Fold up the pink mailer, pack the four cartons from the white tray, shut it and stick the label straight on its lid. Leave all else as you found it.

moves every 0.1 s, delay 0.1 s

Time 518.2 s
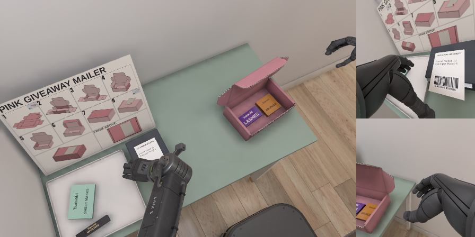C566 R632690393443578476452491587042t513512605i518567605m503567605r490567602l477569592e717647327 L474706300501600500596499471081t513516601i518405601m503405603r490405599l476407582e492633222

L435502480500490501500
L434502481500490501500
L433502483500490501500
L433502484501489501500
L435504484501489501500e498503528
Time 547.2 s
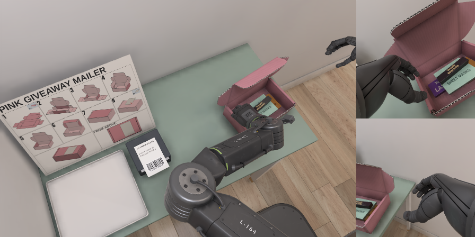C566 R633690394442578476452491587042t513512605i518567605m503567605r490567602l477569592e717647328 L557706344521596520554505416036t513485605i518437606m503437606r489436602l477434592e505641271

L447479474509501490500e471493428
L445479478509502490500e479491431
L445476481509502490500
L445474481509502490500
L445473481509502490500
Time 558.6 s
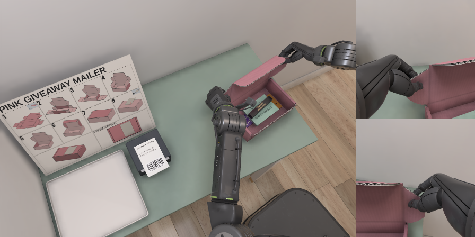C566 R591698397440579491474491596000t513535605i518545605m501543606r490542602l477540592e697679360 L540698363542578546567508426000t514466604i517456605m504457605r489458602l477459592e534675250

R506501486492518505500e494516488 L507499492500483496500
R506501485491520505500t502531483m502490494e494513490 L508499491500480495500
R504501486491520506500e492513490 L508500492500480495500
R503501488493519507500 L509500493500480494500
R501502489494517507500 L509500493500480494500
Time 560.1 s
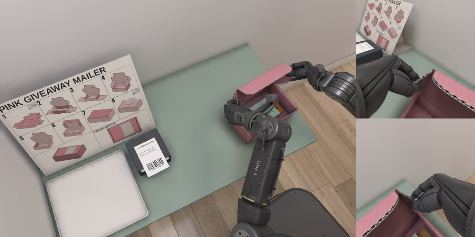C566 R594699386423559525545521587000t512534605i516544604m500546606r489545602l476541592e677706327 L548699356513565574599488493000t513467604i517457604m504457604r489459602l477459592e553695253

R491505492493516516500t506534481m504487494r501496498l502499500e476507468 L510507499508482490500e577528513
R491504493494511513500e482504476 L509507501510482489500t504470484r501504498
R491503496496506509500 L509505503511482489500
Ri502487494m503485493r501494498l504496498 L511504504512483488500
L513503504512484488500e523503506
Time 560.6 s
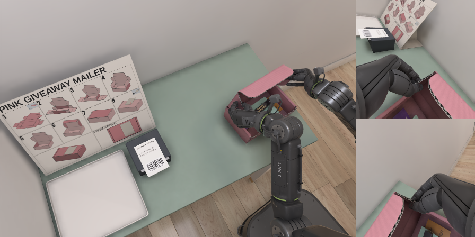C566 R593700384423549540559534573001t511533605i514544604m501549607r489549603l474544593e670708316 L550700356499555583595476517000t512468604i517457604m504455605r489455603l477459592e582707258

L511501504510489490500t505471484i500514493r502509496e514501505
R495498496t504533482i495487493m500483492r500491496
Rt505532482i494487493l499500500 Lm500513494
R494498495499497504500
L505499503503502497500
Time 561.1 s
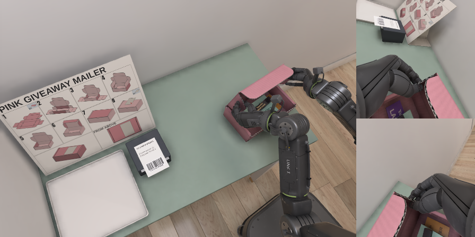C566 R593700385423548541560535572000t511535604i518544604m503550608r489551603l478539591e669708316 L552700356489548587589465530000t512468604i516457604m506453606r489452603l476459592e588708260

Rt509532483i501486494r502489495l502500500
Lt506471485m497514494r502510496l501501499
R494500493499495503500 L508500503504505498500
R494501490500492504500i502486494m503483492r502490496l503500500 L511501502504508499500
R495503488501492505500 L513504500506508500500
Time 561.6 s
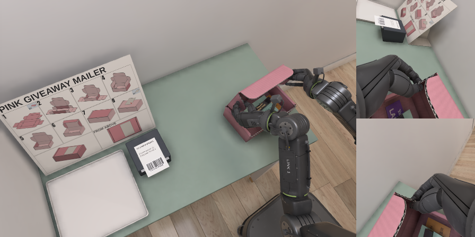C566 R593700384422547541559534573000t510535604i514545604m502550608r489551603l477539591e670708315 L552700356489548587589465530000t512468604i516456604m507453606r489452603l476459592e589708260

R497505487503494507500t508531483m500480490r501491496 L513506498508506501500t504471484m497513494r500506497
R497507487504496508500t505532482i501483492m496483492r500494498l500501500 L513508497509504502500
R497508486505496508500 L513510496509503502500
R497509487505496508500e518503491 L512511497509503502500e502504479
R496509487505496507500e519502495 L512510497509504501500e497503480
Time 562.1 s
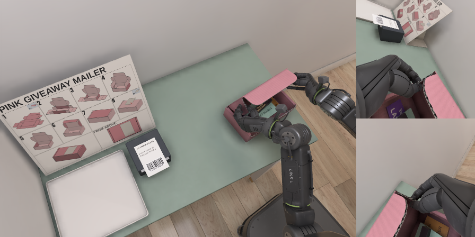C566 R595702381418540542555532577000t511536604i516547605m508551608r490553603l478540591e676710311 L555702353489539591592469525001t511466603i516454605m504450607r489451603l476459591e590710252

R495507489503496506500e514501499 L511508499e495502485
R493505492e507501501 L509506502504504498500
Re502500502
hold
hold
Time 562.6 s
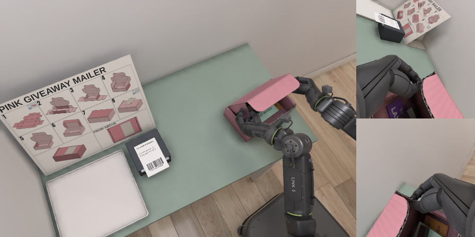C566 R596704379416532544553529579000t510537604i516547605m508551608r490553603l478540591e682711309 L556704351487532594593471522001t511466603i516454605m504450607r489450603l477460591e590711246

R492506493500495503500e507500503 L508507502503505499500e495500492
R493510490503494504500e515500503 L510511500505506501500e492500485
R494514488505494505500e520499502 L511515498506507502500e490500480
R495516488505493505500e520499501 L510517498506507502500e490500480
R495517488505493505500e518499498 L510518498506506503500e494500481
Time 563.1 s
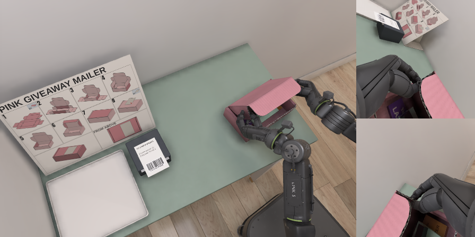C566 R597706377415527545551526582000t509537604i516547605m508551608r490553603l478540591e686711309 L557706350488526596595474519002t510466603i516453605m504449608r489450603l477460591e588711242

R494517489504493505500e515500496 L509517498506506502500
R493513491502494503500 L508514500504506501500
hold
hold
hold
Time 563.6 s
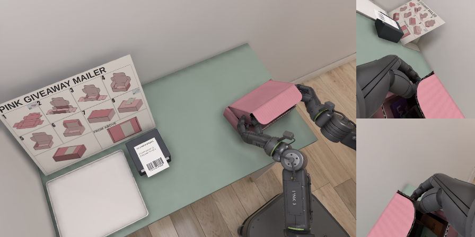C566 R598709375413519545549521585000t508537603i517548605m509552608r490553603l478540591e692711306 L559710347489518598597479515002t510466603i516453605m504449608r489450603l477460591e588711236

hold
R492509495498494501500 L506509504500505497500
R493513494 L507513503501505497500
R493513494498494501500 L507513503
R492509495
L505507505
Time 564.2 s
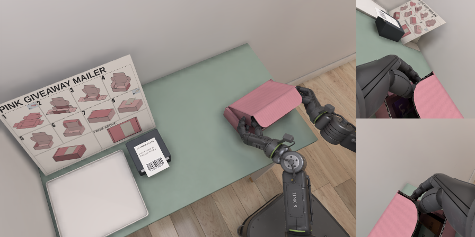C566 R599711374412517545548521585001t508537603i517549605m509553608r490554603l479540591e692711305 L559712347489517598597479514002t509466602i516453605m504449608r489450603l480460591e589711235

hold
hold
R492504498t505516494i500490497m496488496r500496499l498500500 L502505504
R493503499t501500500i500499500m500499500r500499500l499500500 L500505503
R494501501t500499500i500501500m501501500r500501500l500501500 L498505502
R495499502t501500500i499501500m501501500r500502500l499502500 L497505501
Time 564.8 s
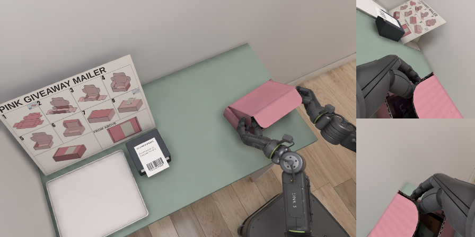C566 R599712374412518544547522586005t507534604i517550606m509554609r490554604l481540591e693711305 L559712347490517598597479514002t509466602i516454605m504449608r489450603l482461590e588711234

R496497503t501500499i499502499m501501499r500503500l498504501
R498496503t501499499i499502499m501501499r500503500l499504500 Li500515493m500515493r501506498
Rt503490500i500509500m499505499r500507499l498512501
R499498501t505483500i500512500m497507498r500508499l497518501
R502498497t505485500i500508500m497504498r500504499l497519500
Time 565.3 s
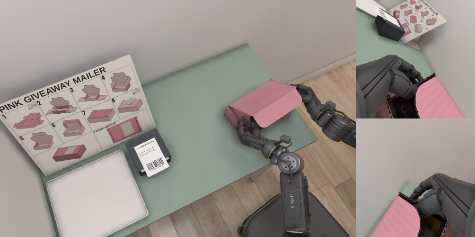C566 R598711375411519541544523587017t509528604i517555605m508560608r490561603l478549591e694711307 L558712347491518598597478513001t511467603i521457604m503451607r489451603l483461590e588711234

R504498492t503493501m497500498r500500499l499513499 Li495512494m501512494
R507498488t501499501r500497499l500505500
R509498486m498499499l501500500e512499492
R513497479l500498500e517498488
R517497471t500501500l500498500 Li494513494m500511495l493500501
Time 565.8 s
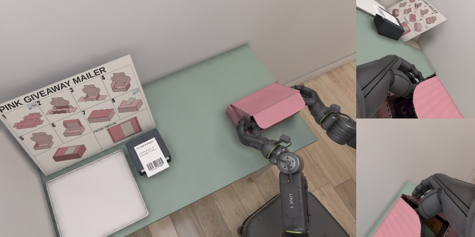C566 R601710371410519540544523587031t513518605i517561605m504561605r490561602l477564591e697711305 L558713347492518598597478512000t511468603i523458604m503453607r490452602l484460590e587711233

R520495465
R519495465
R513496476 Lt506470484i500512494m502512494l495501500
R506498488 Li501511495
hold
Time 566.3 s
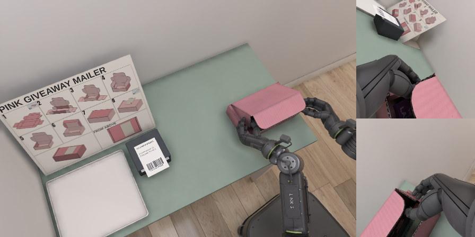C566 R609708358410519540544523587030t513518605i517561605m504561605r490561602l477563591e706709295 L558712347492518598597478512000t510467603i515457604m503453607r489452602l483460591e587711233

Lm500510495l494501500
hold
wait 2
R499501500 Ll493500501
R499502501
hold
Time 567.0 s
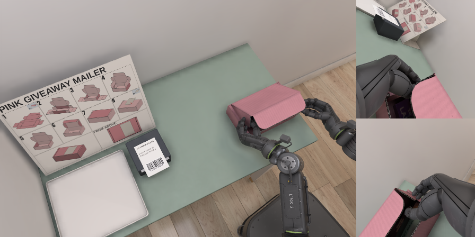C566 R609708357410518540544523587030t513518605i517561605m504561605r490561602l477563591e706709294 L558712347492518598597478512000t510467603i515457604m502453607r489452602l482460591e587711233

hold
hold
R508499500t500497500i501503501m500503500r500503500l500503500e510497503
R516498499t500491500i501508501m500508500r500509500l500507500e519494503
R522498499t500486500i500513500m500513500r500514500l500513500e524492501 Lt506470484r500503499l492501500
R523497501501499500500t500486500i500514500m500514500r500514500l500513499
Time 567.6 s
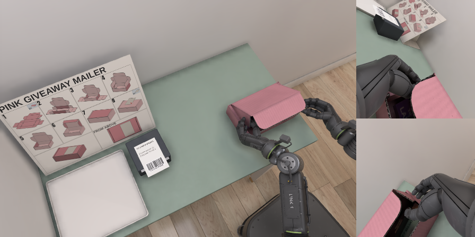C566 R611708357410518540544523587037t513515605i518564606m504564605r490564602l477566592e709708295 L558712347492518598597478512000t510467603i515457605m502453607r489452602l482460591e587711233

R524492508503495495500
R524486516505491490500l500503499
R523480522506488486500
R519476523507487485500e535472556 Ll491501501
R507473520508486484500e524472559
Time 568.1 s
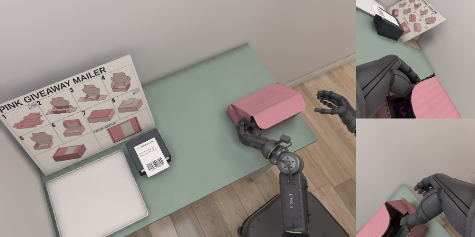C566 R622704362409525533538515591064t512501605i518578606m503578605r490578602l476579590e723702303 L558712347492518598597478512000t509467603i515457605m502453607r489452603l483460591e587711233

R494471517508486484500e509476559
R483470513507487484500e493483555 Li501510495l490501500
R476471510507487484500e483487552
R471473506507486484500
R468476503508486484500
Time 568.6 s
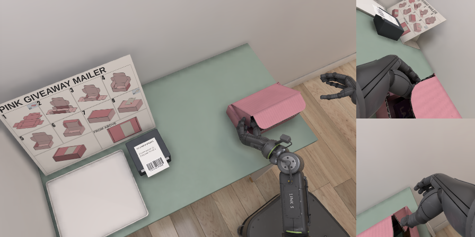C566 R619693369412544519519498598065t512501605i518578606m504578605r490578602l476579590e726692328 L559712347492518598597478512000t509467603i515457604m502453607r489452603l482459591e587711233

R467481498508486484500
R466486493507486485500
R465492488507486485500
R464496485507486485500e459498524
R463499484507486484500e457497522
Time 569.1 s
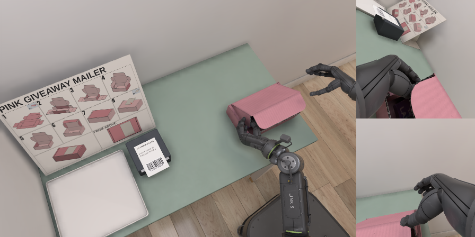C566 R605686367422563507496484599065t512501605i518578606m504578605r490578602l476579590e710691344 L559712347492518598597478512000t509467603i515457604m502453607r489452603l482459591e587711233

R462499485507486484500e456495520 Lt505470483l488501500
R463500485507486484500e455494517
R464500484507486485500e458484522
R467505486507486485500e464481522
R472512489507487485500e470481518
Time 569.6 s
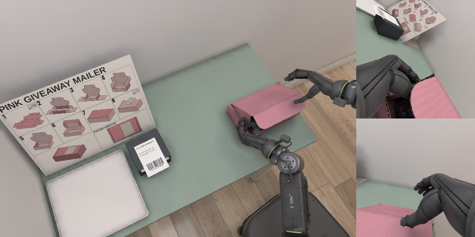C566 R589686360439579500471477593065t512501605i518578606m504578605r490578602l476579590e691688353 L558712347492518598597478512000t509467603i515457604m502452607r489452603l483459591e587711233

R482523493507487484500
R491529496506487485500 Lm502511495l486500501
R497525498504491490500
R500517498501495495500
R501511497 Lm500509496l485501500
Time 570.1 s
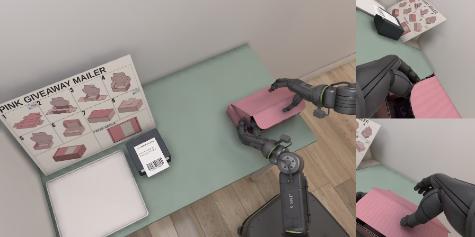C566 R582696357458591499449477583065t512501605i518578606m504578605r490578602l476579590e683683358 L558712347492518598597477512000t509467603i515456604m504453607r489452603l483458591e587711233

R501508497499499499500
hold
Rt500499500
hold
R500500500
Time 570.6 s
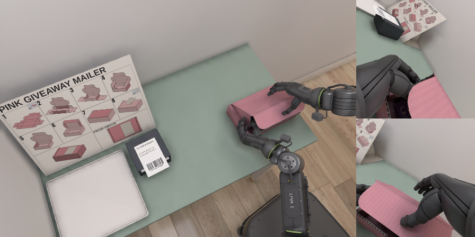C566 R583699356460592498447479582065t513500605i518578606m504578605r490578602l476579590e684684357 L559712347492518598597477512000t509467603i515456604m504452607r489451603l483458591e587711233

hold
Rt499500499 Lt504476489i501508497m500507497r501503499l490500501
L500503500t501492497i501503499m500502499r500501500l497500500
L499501499t500501500i500499500m500499500r500499500l500499500
L499500499t500501500r500499500
L499498499t500501500i499498500m500498500r500498500l499498500
Lt500501499i499497500m500497500r500497500l499497500
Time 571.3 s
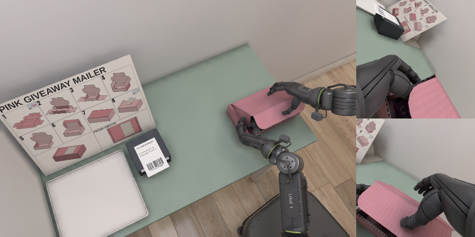C566 R583699356460592498447479582066t513500604i518578606m504578605r490578602l476579590e684684357 L558712347493518598597477511004t509470603i515455604m504451607r489450603l483457591e587711233

Rt500501501 Lt500505499i499494500m500493499r500494500l500494500
Lt502509501i501491501m500491499r500493499l496486501
Rt500501501 Lt503508502i502492501m500494499l496487501
Lt503503501m500498499r500498500
Rt500501500 Li502497500l497497500
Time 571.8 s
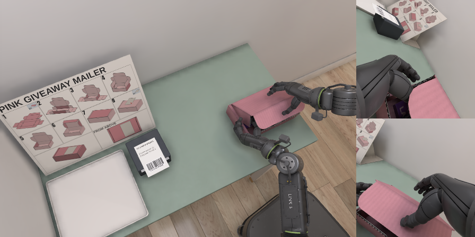C566 R583699356460592498447479582065t512500605i518578606m504578605r490578602l476579590e684684357 L558712347493518598597476511022t511479604i516445605m504442606r489443602l479443592e586711233

Lt501499500
hold
hold
L501500496
L502500493
L503499491
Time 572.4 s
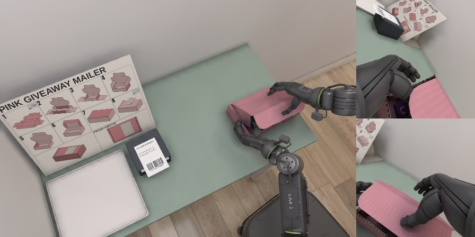C566 R583699356460592498447479582065t513500605i518578606m504578605r490578602l476579590e684684357 L558712347493518598597476511022t512478604i518443605m504443605r489443603l477441592e586711233

R500500499 L504499491
L505499488
L506499484e500498485
L507499480
L506499479
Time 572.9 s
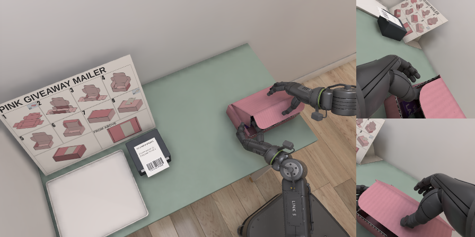C566 R583699356460592498447479582065t512500605i518578606m504578605r490578602l476579590e684684357 L560712341493518598597476511022t512478604i518443605m504443605r489443603l477441592e587711228

L503499479
L498498480
L495497479e502495480
L493497479e507496480
L487495482
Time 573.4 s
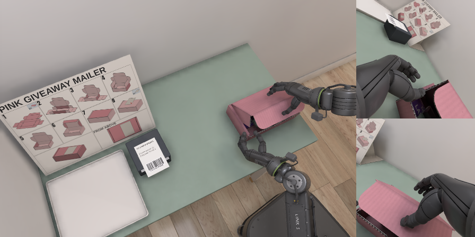C566 R583699356460592498447479582065t512500605i518578606m504578605r490578602l476579590e684684357 L560711332494518598597476511022t512478604i518443605m504443605r489443603l477441592e588709219

L481493486
Rt500501499 L476492488
L477491488
L484493491
Rt500501500
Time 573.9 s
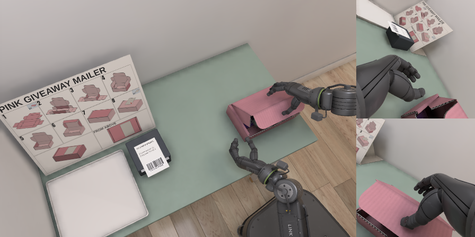C566 R583699356460592498447479582065t513501604i518578606m504578605r490578602l476579590e684684357 L552708326494518598597476511022t512478604i518443605m504443605r489443603l477441592e584706212

hold
hold
Rt500500501 L492496502499506505500t500503500i500497500m500497500r501497500l500497500
L484492505498513511500t500509500i500491500m500492500r501492500l500491500e460486494
L477489507497517514500t500514500i500486500m500487500r500489500l500486500e446479493
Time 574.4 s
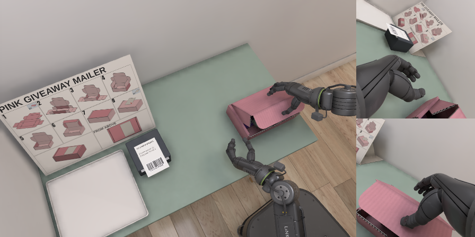C566 R583699356460592498447479582064t513501604i518578606m504578605r490578602l476579590e684684357 L549707326497518598598479507025t512479604i518441605m504441605r490441603l477439592e582705211

L476489508497518515500t500517500i500484500m500484500r500487500l500487500e445474495
Rt499500500 L476488509497518515500t500517500i500484500m500483500r500484500l500488498
L477488511497519515500m500489500r500487499
L479489513496519515500r500492499l500494498
L481491516496518515500
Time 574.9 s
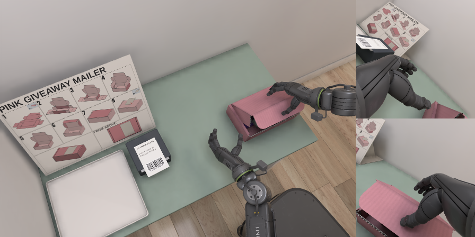C566 R582699356460592498447479582065t513501605i518578606m504578605r490578602l476579590e684684357 L539703330519525595598502480070t512502604i518419605m503419606r490420602l477421590e559695209

L484494520496518515500
L488497523497518515500
L491500524497519515500
L494502525497519515500
L496503525496519515500
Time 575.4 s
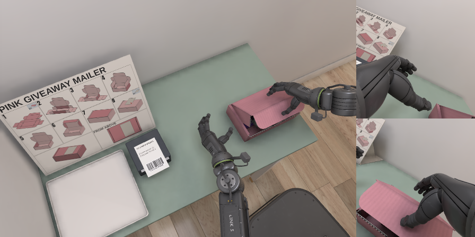C566 R582699356460592498447479582065t513501605i518578606m504578605r490578602l476579590e684684357 L534702340538536585586521453071t512503604i518419605m503419605r490418602l477419589e543684216

L496504526496518515500
L497504527496518515500
L498504527496518516500
L499503527496518516500
L500503527496518516500
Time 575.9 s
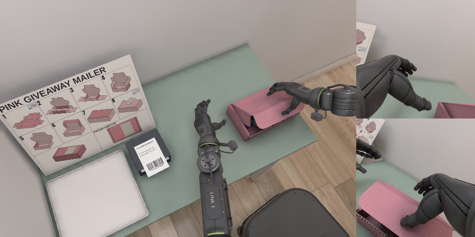C566 R582699356460592498447479582065t513501605i518578606m504578605r490578602l476579590e684684357 L532704351550550571562536430071t512503604i518419605m503419605r490418602l477419589e533676231

L502504526496518515500
Rt500500499 L505504526496519515500e497488541
L510504524496519515500
L514504523496518516500
L517504520496518516500
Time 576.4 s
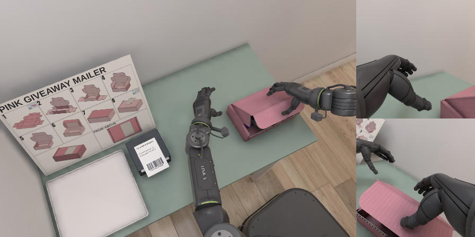C566 R582699356460592498447479582065t513500604i518578606m504578605r490578602l476579590e684684357 L534707362555566552531542415071t512503604i518419605m503419605r490418602l477419589e530669248

L519504518497518516500
Rt500500501 L520505517497518515500
L522505516497518515500
L522505516496518515500
L522505516496518515500
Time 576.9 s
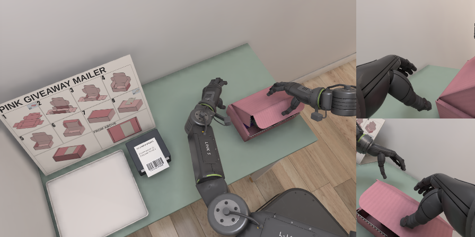C566 R582699356460592498447479582065t513500605i518578606m504578605r490578602l476579590e684684357 L542710370550580534496541409071t512503604i518419605m503419605r490418602l477419589e532665263

Rt499501500 L522505517496518515500
L521506517497518516500
L522507516497518516500
L522508514497518516500
L523509512497518515500
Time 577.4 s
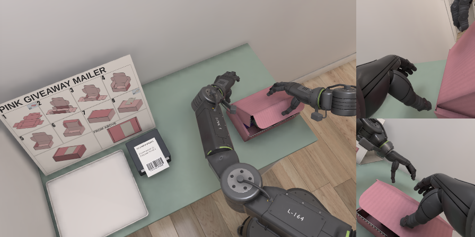C566 R583699356460592498447479582065t513500605i518578606m504578605r490578602l476579590e684684357 L551714377537592517462531413071t512503604i518419605m503419605r490418602l477419589e539661280

L523511510497518515500
L523513508497518515500
L522514506497518516500
L522514504496518516500
L522514502496518516500
